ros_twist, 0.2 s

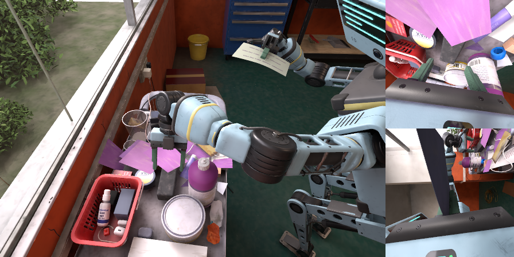R 532 111 1048, -38 92 2, 16 9 -98, 2. L 485 638 874, -28 36 -89, -70 -71 -7, 76. Camera 135 859 1458, 51 -48 -71, -68 -73 0

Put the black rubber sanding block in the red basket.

right_twist: {linear: {x: 0.000, y: 0.000, z: 0.000}, angular: {x: -0.23, y: 0.55, z: 0.05}}
right_gripper: {position: 0.000}
left_twist: {linear: {x: -0.009, y: 0.020, z: -0.015}, angular: {x: 0.03, y: 0.04, z: 0.02}}
left_gripper: {position: 0.076}
